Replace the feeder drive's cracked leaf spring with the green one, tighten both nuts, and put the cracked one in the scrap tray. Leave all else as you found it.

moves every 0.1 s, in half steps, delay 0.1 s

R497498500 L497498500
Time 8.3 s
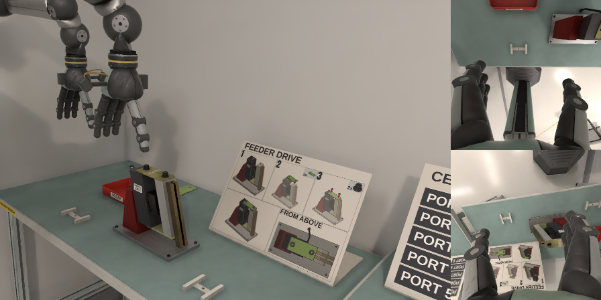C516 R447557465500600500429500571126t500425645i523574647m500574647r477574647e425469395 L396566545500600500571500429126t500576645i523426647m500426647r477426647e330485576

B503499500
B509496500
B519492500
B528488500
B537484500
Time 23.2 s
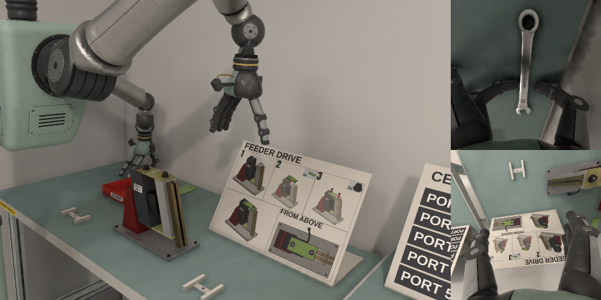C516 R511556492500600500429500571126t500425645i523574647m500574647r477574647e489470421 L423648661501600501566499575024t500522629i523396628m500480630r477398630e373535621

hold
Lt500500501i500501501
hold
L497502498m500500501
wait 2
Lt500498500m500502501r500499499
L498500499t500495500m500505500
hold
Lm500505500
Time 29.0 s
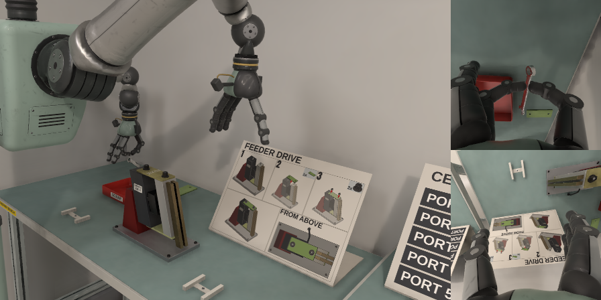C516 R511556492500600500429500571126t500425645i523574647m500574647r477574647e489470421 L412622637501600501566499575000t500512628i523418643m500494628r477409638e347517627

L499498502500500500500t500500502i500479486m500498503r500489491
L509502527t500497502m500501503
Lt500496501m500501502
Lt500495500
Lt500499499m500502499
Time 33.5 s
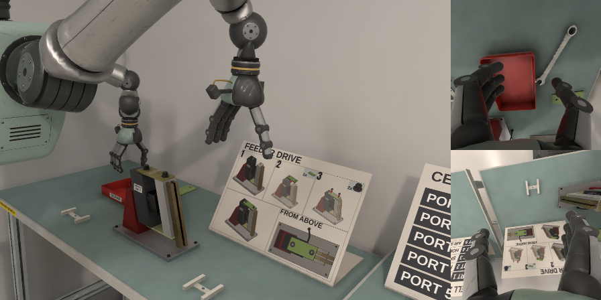C516 R510556464500600500429500571126t500425645i523574647m500574647r477574647e488470394 L419623614500600500578500562080t500555646i523456647m500456647r477455647e355517598

L521506522500516500500t500490500i500512500m500512500r500511500
L522506520500516500500t500490500i500512500m500512500r500512500
L520510520500516500500t500490500i500512500m500512500r500512500
L518516519500516500500t500490500i500511500m500506500r500512500
L515520519501516498500t500489500i500506500m500506500r500506500
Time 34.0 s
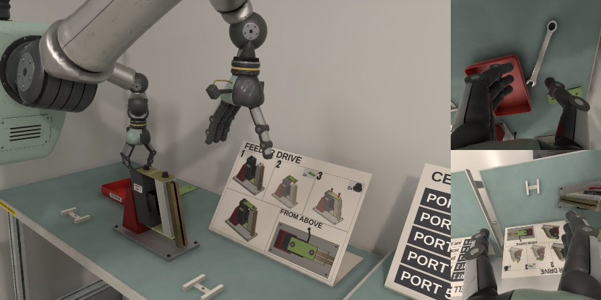C516 R510556464500600500429500571126t500425645i523574647m500574647r477574647e488470394 L425626620500600500586500550051t500542645i523473647m500473647r477471647e364519596

L515522519501516498500t500488500i500504500m500504500r500505500
L512522517500514500500t500488500
L513518510500510500500t500494499r500502499
L509512507501508498500t500496499i500503499m500503499r500503499
L505508504t500498500i500500499m500501500r500501500
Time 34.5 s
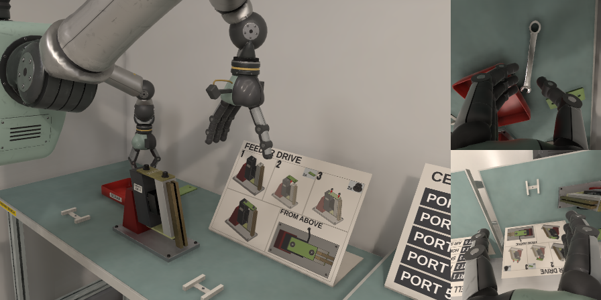C516 R510556464500600500429500571126t500425645i523574647m500574647r477574647e488470393 L429632625500600500592500538030t500528645i523480647m500480647r477479647e372523594

L499504502500502500500t500495500
Li500499500m500499500
Lt500497499i500501500m500501499r500501499
Lt500496499i500503500m500503499r500503499
Lt500499500i500500501m500499500r500499500
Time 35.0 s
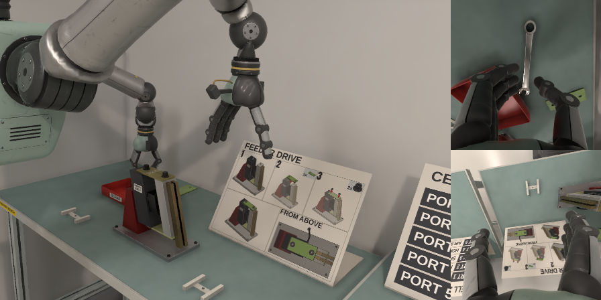C516 R510556464500600500429500571126t500425645i523574647m500574647r477574647e488470393 L430633626500600500593500536023t500522644i523481646m500481646r477481646e373524593

Lr500499500
Li500498500
Li500499500m500499500
hold
L497500500
hold
L496502502
L497502508
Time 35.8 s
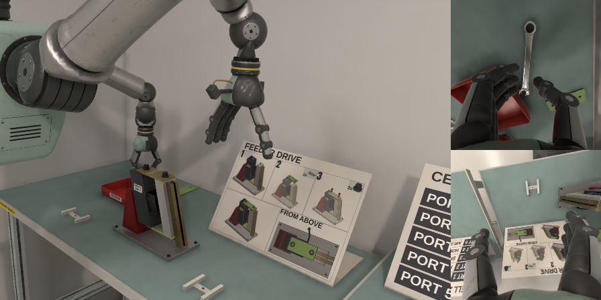C516 R510556464500600500429500571126t500425645i523574647m500574647r477574647e488470393 L430633626500600500593500536024t500522645i523480647m500480646r477480646e373524593

L495504509
L495504509
L494504508
L494504508
L494504508
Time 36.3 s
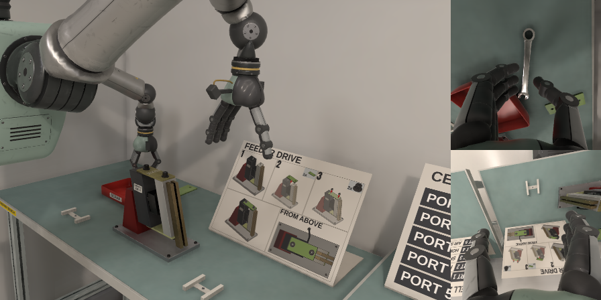C516 R510556464500600500429500571126t500425645i523574647m500574647r477574647e488470394 L429635629500600500593500536024t500522645i523480647m500480646r477480646e374526593

L494504508503500500500e504516498
L495504506
L494506505
L495508504
L498506503
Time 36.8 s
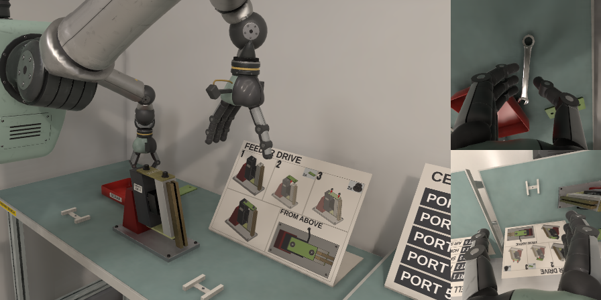C516 R510556464500600500429500571126t500425645i523574647m500574647r477574647e488470394 L428637631500600501593499536024t500522645i523480647m500480646r477480646e374528592

L499506502
L497508500
L498510499
L498510499
L497510498
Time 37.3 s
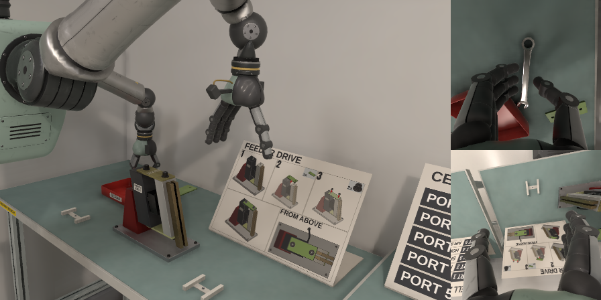C516 R510556464500600500429500571126t500425645i523574647m500574647r477574647e488470393 L428639632500600501593499536024t500522645i523480647m500480646r477480646e375530592

L497510498
L498508499
L498508499
L497508498
L497506498
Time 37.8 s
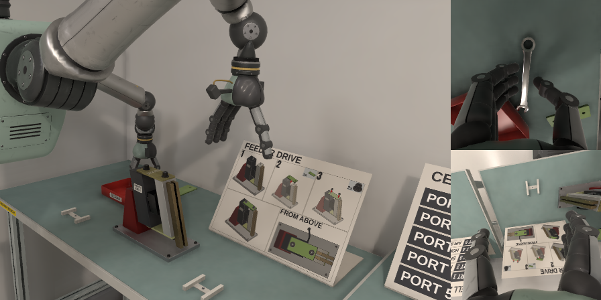C516 R510556464500600500429500571126t500425645i523574647m500574647r477574647e488470393 L428642632500600501593499536024t500522645i523480647m500480646r477480646e376532591

L497504500
hold
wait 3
L498500499
L498502499
L497504498
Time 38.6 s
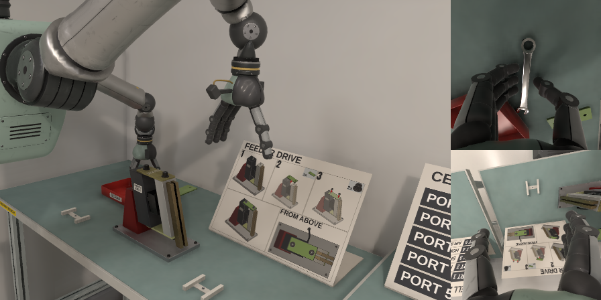C516 R510556464500600500429500571126t500425645i523574647m500574647r477574647e488470393 L428643632500600501593499536024t500522645i523480647m500480646r477480646e377533591

hold
hold
Lt500499500
Lr500499501
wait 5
Lt500498500i500502500m500502500r500502500
Lt500495500i500505500m500504500r500505500
hold
Lt500495500i500505500m500504500
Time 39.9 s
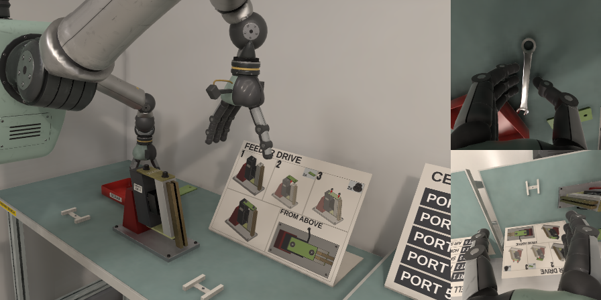C516 R510556464500600500429500571126t500425645i523574647m500574647r477574647e488470394 L428644632500600501593499536022t500521645i523481647m500481646r477481646e377533591

Lt500495500i500505500m500504500r500505500
Lt500495500i500505500m500504500r500505500
Lt500495500i500505500m500504500r500506500
Lt500495500i500505500m500504500
L501502498t500501500i500506500m500504500r500507499
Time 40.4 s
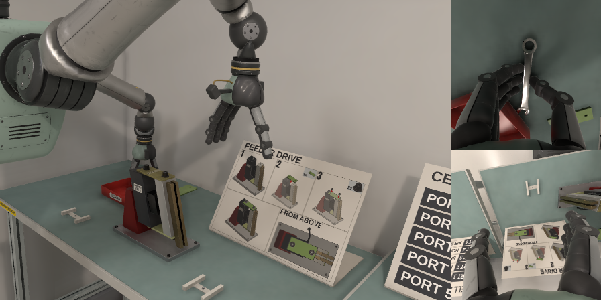C516 R510556464500600500429500570126t500425645i523574647m500574647r477574647e488470394 L428643632500600500593500536009t500514645i523488647m500487646r477483647e377533591

Lt500501500i500501499m500504500r500507499
Li500500499m500500501r500507499
Lm500499500r500505500
Lt500498500i500502500m500501500r500501500
Lt500494498i500504499m500504499r500502499
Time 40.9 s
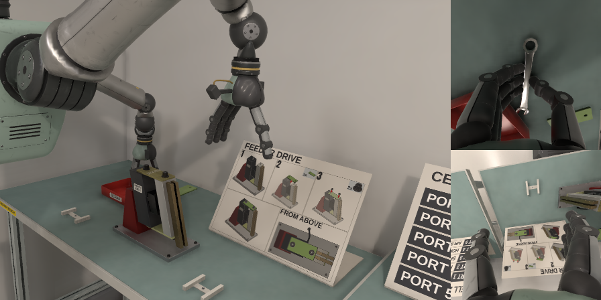C516 R510556464500600500429500571126t500425645i523574647m500574647r477574647e488470394 L428643632500600501593499536007t500514645i523489647m500489647r477490647e377533591

hold
Lt500494498i500504499r500503499
L498502499r500503499
Lm500504499
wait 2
L498498499
hold
L498494499
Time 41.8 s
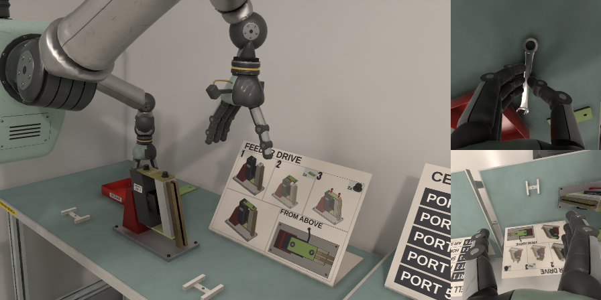C516 R510556464500600500429500571126t500425645i523574647m500574647r477574647e488470394 L428643632500600501593499536001t500510644i523492647m500491647r477491646e377533591

L497492498t500497499i500503499r500502499
L497490498t500497499i500503499m500503499
L497490498t500496499i500503499r500502500
L497498498t500502501i500500501m500501500r500499501
Lt500499501i500501501m500503500r500502501
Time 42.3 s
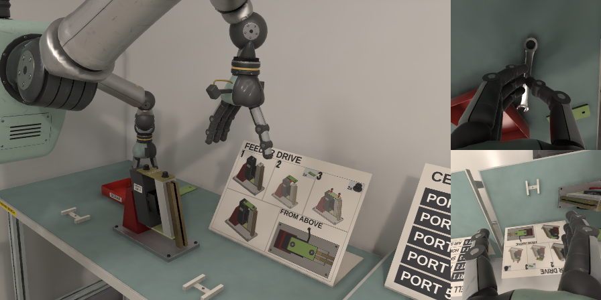C516 R510556464500600500429500571126t500425645i523574647m500574647r477574647e488470393 L428641632500600501593499536000t500508643i523495645m500493646r477493646e376532591

Lt500498501r500503501
Lt500501501i500499500m500501500r500499500
L498498499t500495498i500503499m500504498r500502499
Lt500491496i500506498m500507497r500504498
L498500499t500493497i500504499m500505498r500503499
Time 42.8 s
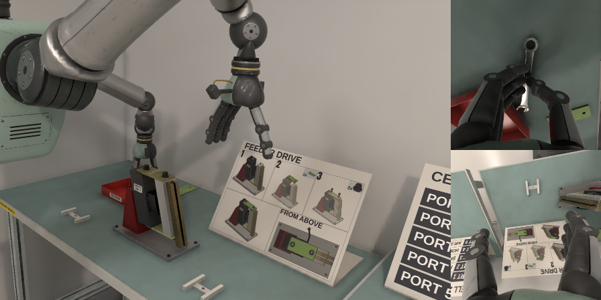C516 R510556464500600500429500571126t500425645i523574647m500574647r477574647e488470393 L428642632500600501593499536000t500508645i523496646m500493647r477494646e376532591

L498504499t500500499i500497500m500500499r500498500
L498506499t500506500i500490501m500496499r500493501
L498506499t500507501i500489501r500492501
Li500489502m500497500r500491502
Li500490503r500491503
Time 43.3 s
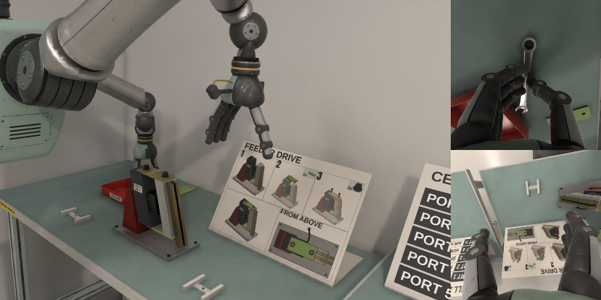C516 R510556464500600500429500571126t500425645i523574647m500574647r477574647e488470394 L429643632501600501593499536003t500511644i523494645m500490646r477494645e377533591

L494502498i500491503r500492503
Li500498501r500491503
Li500502500
Lr500501500
L498498499
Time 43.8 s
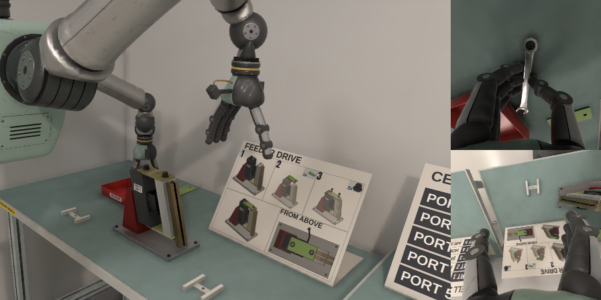C516 R510556464500600500429500571126t500425645i523574647m500574647r477574647e488470394 L428643632500600501593499536006t500513645i523487647m500489647r477485647e377533591

hold
hold
L497500498
L494502501
L493502502500498500500
L488502506500494500500
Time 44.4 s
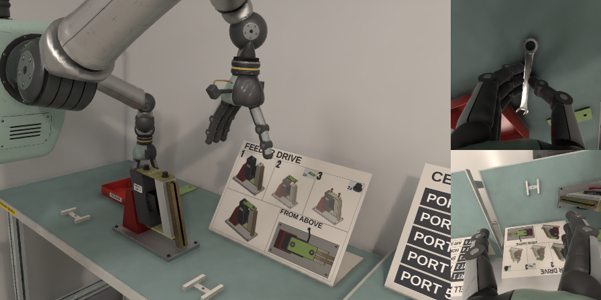C516 R510556464500600500429500571126t500425645i523574647m500574647r477574647e488470393 L428643632500600501593499536007t500513645i523488647m500489647r477488647e377533591

L483502509500492500500
L476502514500490500500
L472502516500488500500
L471502518500488500500r500501500
L471502518500488500500
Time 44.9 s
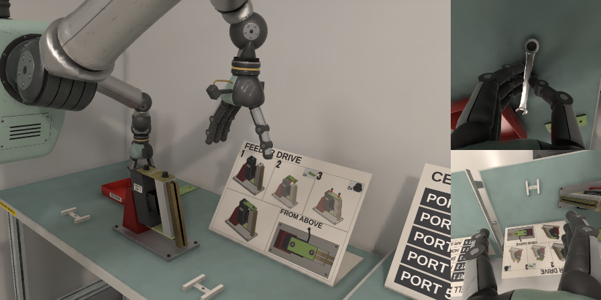C516 R510557464500600500429500571126t500425645i523574647m500574647r477574647e488470393 L424643635501600501590499544007t500514645i523488647m500489647r477488647e374534592

L469502517500488500500t500499500i500500499
L471502515500488500500
L471502515499488502500
L469500514499488502500r500500499
L469502514500488500500
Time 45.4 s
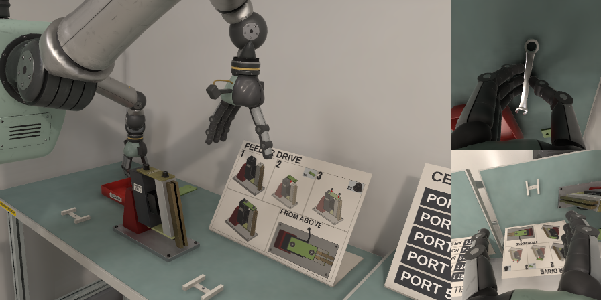C516 R510556464500600500429500571126t500425645i523574647m500574647r477574647e488470394 L417643640501600500585500553007t500513645i523489646m500489647r477489647e371534593

L469502514500488500500i500500501
L470500512500488500500
L470502512502490501500
L476502512502492501500
L479500507500492500500r500500501
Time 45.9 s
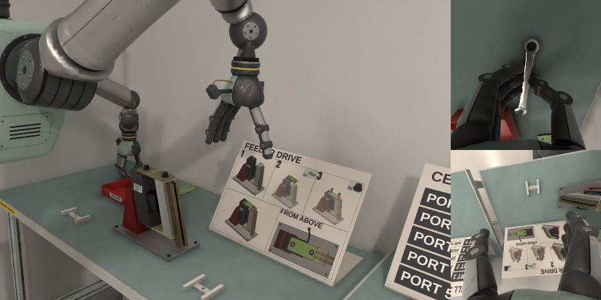C516 R510556464500600500429500571126t500425645i523574647m500574647r477574647e488470394 L411643643501600501579499561007t500513645i523489647m500489647r477488646e366535594

L485500503
L490502503500498500500
Lm500499500r500501500
hold
hold
L498498499t500502500i500497500m500498500r500499500
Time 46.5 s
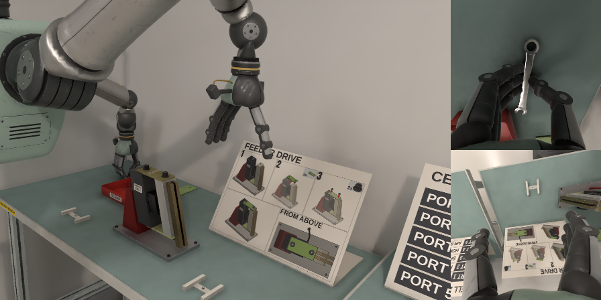C516 R510556464500600500429500571126t500425645i523574647m500574647r477574647e488470394 L408643644501600500577499564008t500513645i523489647m500488647r477488647e365535595

L497496498t500506500i500493500m500495500r500494500
L497490498t500510500i500491500m500492500r500490500
L499486494500502500500t500510500i500493500r500492500
L501484493t500505500m500496500r500496500
L502486491499504502500
L508490486t500499500
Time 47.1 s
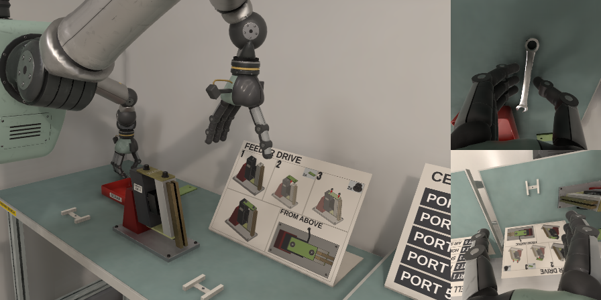C516 R510556464500600500429500571126t500425645i523574647m500574647r477574647e488470394 L408641644500600500577499563024t500522645i523480647m500481647r477480647e363533595

L513494483500504500500
L512494484
L509494485500502500500
L507498488500502500500
L506500492
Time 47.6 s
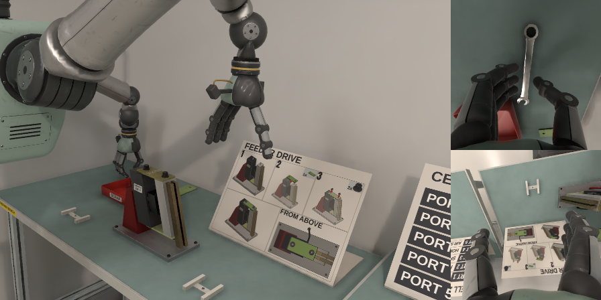C516 R510556464500600500429500571126t500425645i523574647m500574647r477574647e488470394 L411640640500600500579500561024t500522645i523480647m500480647r477480647e364531595

hold
hold
L497498498
hold
Lm500499500
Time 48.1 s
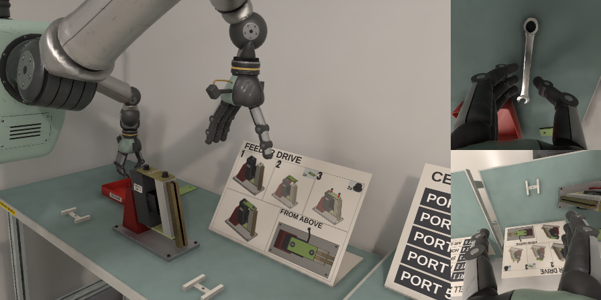C516 R510556464500600500429500571126t500425645i523574647m500574647r477574647e488470394 L412640639500600500580500560024t500522645i523480647m500480647r477480647e364531595

Lt500508503i500488503m500492502r500488503
Lt500522505i500468505m500475505r500468505
Lt500544503i500441496m500461503r500441496
Lt500545499i500438487m500454498r500438486
Lt500538495i500455484m500467495r500455484
Lt500521495i500477488
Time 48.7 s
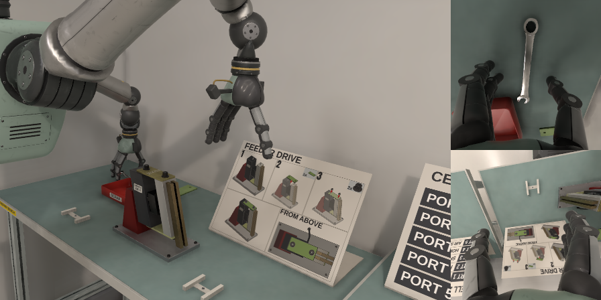C516 R510556464500600500429500571126t500425645i523574647m500574647r477574647e488470394 L412640639500600500580500560092t500554650i523428648m500445651r477429648e364531595

Lt500511496i500488492r500487491
Li500489492r500489492
Lt500501499m500501500r500491493
Lt500496499i500495495m500505500
Lt500492500m500508500
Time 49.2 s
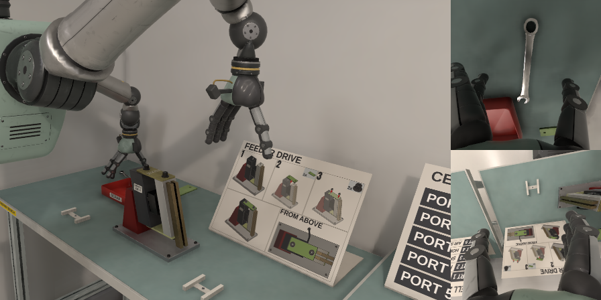C516 R510556464500600500429500571126t500425645i523574647m500574647r477574647e488470394 L412640639500600500580500560126t500575645i523400631m500427647r477399631e364531595

L498498496t500490500m500510500
Lt500490499m500510499
Lt500491499m500511499
Lt500493499m500511499
Lt500494500m500511500
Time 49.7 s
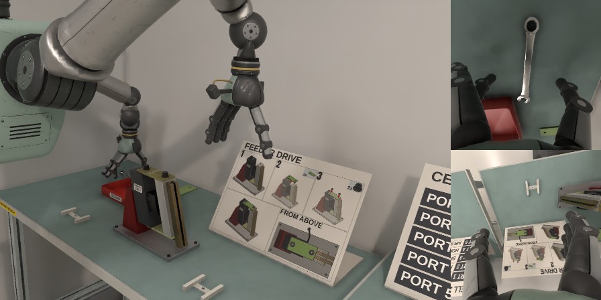C516 R510556464500600500429500571126t500425645i523574647m500574647r477574647e488470394 L412640639500600500580500560103t500562645i523402633m500442647r477397629e364531595

Lt500494500m500511500
Lt500493500m500511496
Lt500492500m500512491
Lt500491500m500511487
Lt500491498m500511488
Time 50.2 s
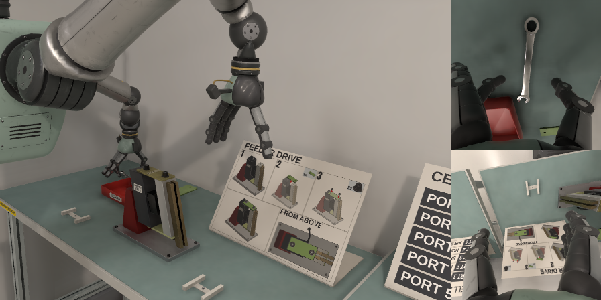C516 R510556464500600500429500571126t500425645i523574647m500574647r477574647e488470394 L412640639500600500580500560077t500554645i523402633m500459643r477397629e364531595

Lt500491495m500510492
Lt500491492m500510496
Lt500491489m500510499
Lt500490488m500505500
Lt500490491m500505500
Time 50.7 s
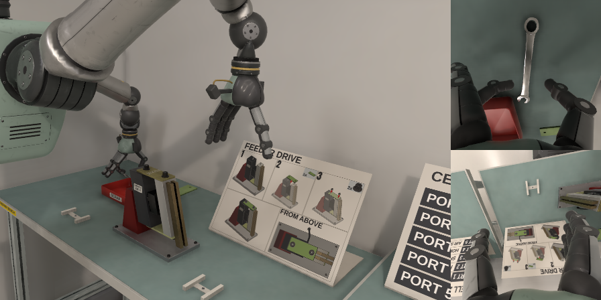C516 R510556464500600500429500571126t500425645i523574647m500574647r477574647e488470394 L412640639500600500580500560047t500540638i523402633m500475631r477397629e364531595

Lt500491495
Lt500492498
Lt500493500
Lt500493500
Lt500498500i500496496m500502499
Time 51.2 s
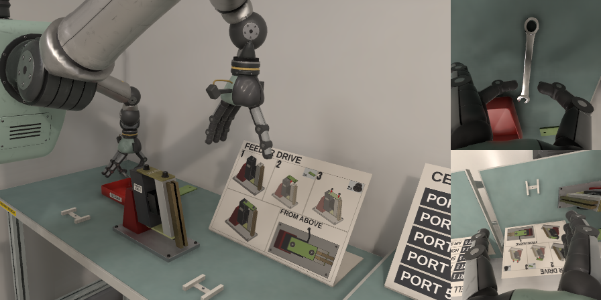C516 R510556464500600500429500571126t500425645i523574647m500574647r477574647e488470394 L412640639500600500580500560029t500527629i523402633m500480630r477397629e364531595

Lt500497499i500498498m500505498r500503502
Lt500499500i500495496m500499500r500501500
Li500495496m500501500
Lt500498500m500497501r500498498
hold
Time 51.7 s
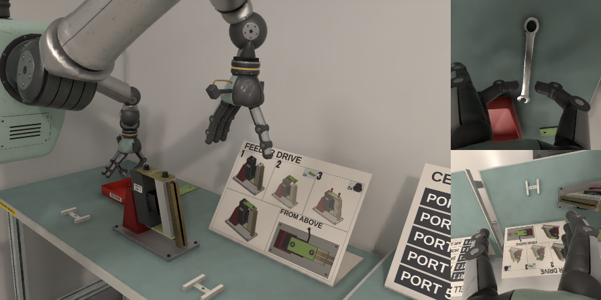C516 R510556464500600500429500571126t500425645i523574647m500574647r477574647e488470394 L412640639500600500580500560024t500523629i523400632m500482630r477399630e364531595

L498500499r500499500
hold
L498500499
L498502499
L498502499
